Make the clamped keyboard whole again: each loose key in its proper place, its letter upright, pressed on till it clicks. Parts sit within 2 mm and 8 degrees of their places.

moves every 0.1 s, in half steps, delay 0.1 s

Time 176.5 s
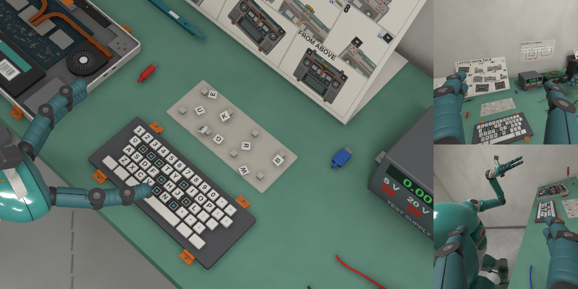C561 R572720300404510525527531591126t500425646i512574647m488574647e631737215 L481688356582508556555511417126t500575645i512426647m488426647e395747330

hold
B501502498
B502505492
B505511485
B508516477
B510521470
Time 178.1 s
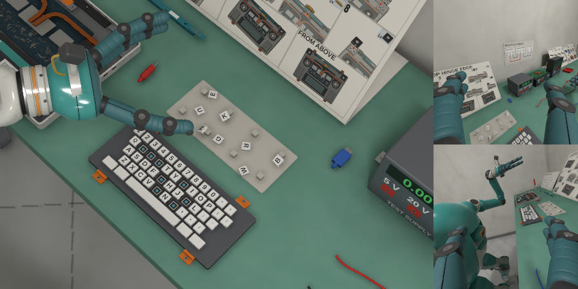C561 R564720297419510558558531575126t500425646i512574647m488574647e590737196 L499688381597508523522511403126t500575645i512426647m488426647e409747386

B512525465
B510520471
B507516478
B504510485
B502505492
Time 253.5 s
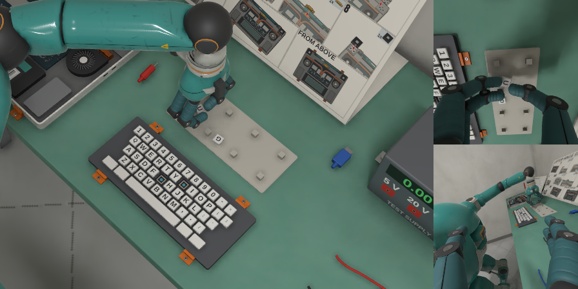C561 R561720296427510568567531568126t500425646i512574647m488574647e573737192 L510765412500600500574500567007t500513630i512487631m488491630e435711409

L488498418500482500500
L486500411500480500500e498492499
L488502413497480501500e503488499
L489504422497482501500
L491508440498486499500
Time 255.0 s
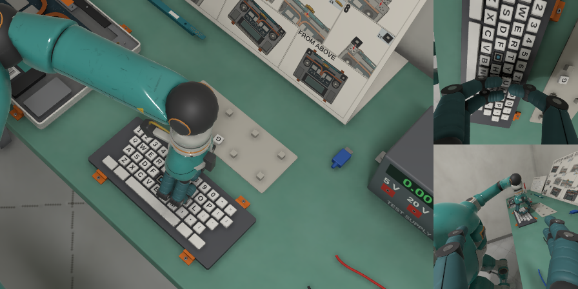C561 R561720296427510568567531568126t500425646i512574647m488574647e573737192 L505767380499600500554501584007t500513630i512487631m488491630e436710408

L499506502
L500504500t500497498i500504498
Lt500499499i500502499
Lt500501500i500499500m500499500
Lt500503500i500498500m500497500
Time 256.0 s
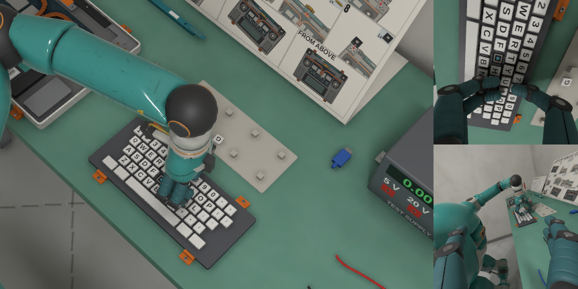C561 R561720296427510568567531568126t500425646i512574647m488574647e573737192 L505768380499600500554501584016t500517630i512483631m488485630e436710409

hold
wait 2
L496494499495500502500
L491490495492500506500
L484492490489500507500
L480498485489500509500
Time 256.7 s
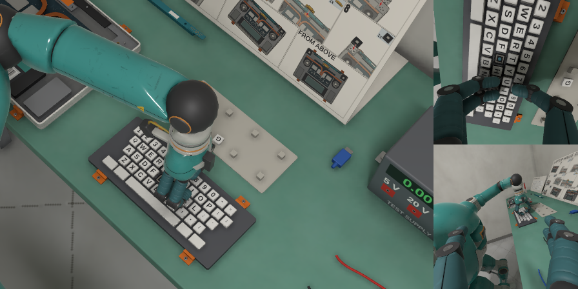C561 R561720296427510568567531568126t500425646i512574647m488574647e573737192 L504767380497600497554505584017t500517629i512483631m488484630e436710409

L484502490492500506500
L493506496
L498508499
L500510500
L502510501
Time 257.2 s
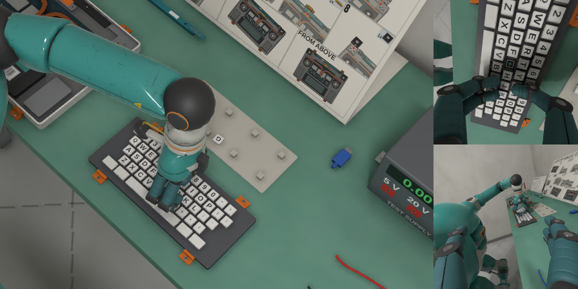C561 R561720296427510568567531568126t500425646i512574647m488574647e573737192 L501768377494599491553511584017t500517629i512483631m488484630e434711409

L500508500
L500506500
Lt500502502
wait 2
L499496497t500503503
L502486501
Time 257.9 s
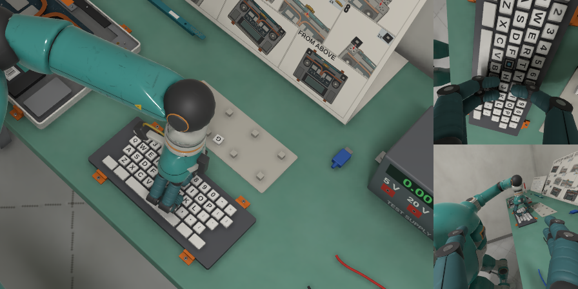C561 R561720296427510568567531568126t500425646i512574647m488574647e573737192 L501769378494599491553511584016t500516628i512483631m488484630e434711409

L511482517500500500500
L524484534503500497500t500500499
L539490554506498496500t500499499
L548494569508498496500
L552502575508498496500
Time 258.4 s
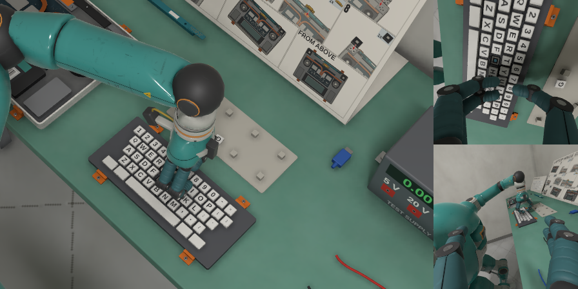C561 R561720296427510568567531568126t500425646i512574647m488574647e573737192 L506765384495600493553508584018t500519630i512483631m488484630e437711408

L551506573508500496500
L542510561508500496500
L531512545506500496500
L516510522
L504504508503500499500
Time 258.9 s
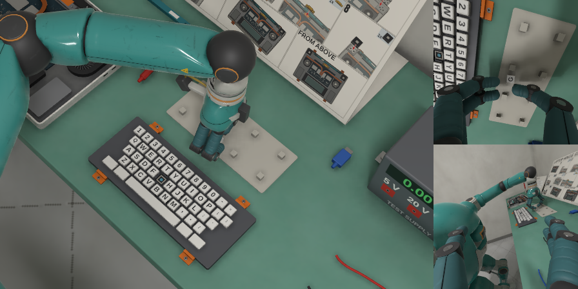C561 R561720296427510568567531568126t500425646i512574647m488574647e573737192 L518767402498600498553502585017t500518630i512483631m488484630e444713407

hold
hold
L501504498501498498500
L501510496501498496500e496496501
L501514498
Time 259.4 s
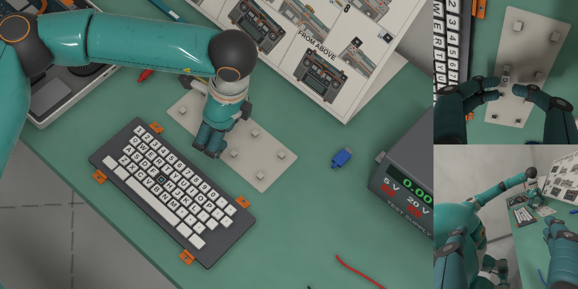C561 R561720296427510568567531568126t500425646i512574647m488574647e573737192 L518768403499600500552501585017t500518630i512483631m488484630e444713407

L500516500
L500516500
L500508500
hold
hold
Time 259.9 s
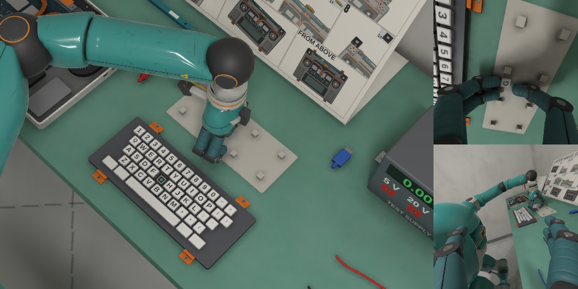C561 R561720296427510568567531568126t500425646i512574647m488574647e572737192 L519771402500600500552500585017t500518630i512483631m488484630e444714408

L500500500t500496499i500505499m500504500
Lt500495499i500506499m500505500
Lt500495500
Li500503500m500504500
Lt500501500i500501500m500501500
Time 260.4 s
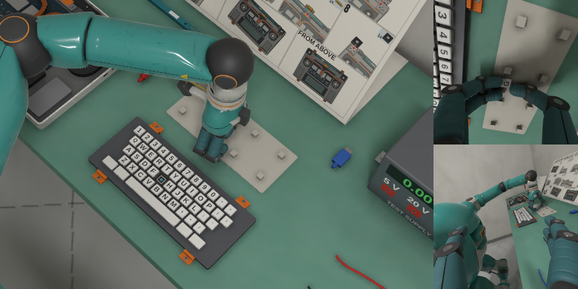C561 R561720296427510568567531568126t500425646i512574647m488574647e573737192 L519771402500600500552500585009t500514630i512487631m488488630e444714408

Lt500498497i500504498m500502499
Lt500495496i500506497m500503498
Lt500494496m500504498
Lt500493496i500508496m500505498
L500496500
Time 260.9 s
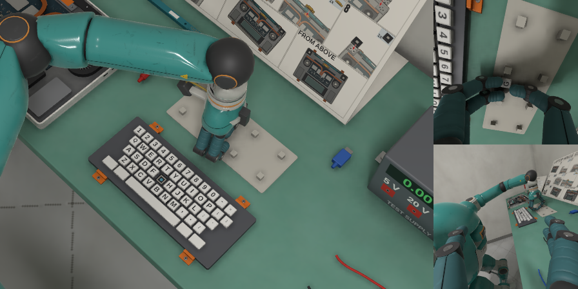C561 R561720296427510568567531568126t500425646i512574647m488574647e573737192 L519771402500600500552500585007t500514629i512488631m488492629e444714408

L500490500t500492496
L500484500t500493497i500509496
L500480500i500509496
L500482500t500495498i500509496m500499501
L500484500t500496498i500508495
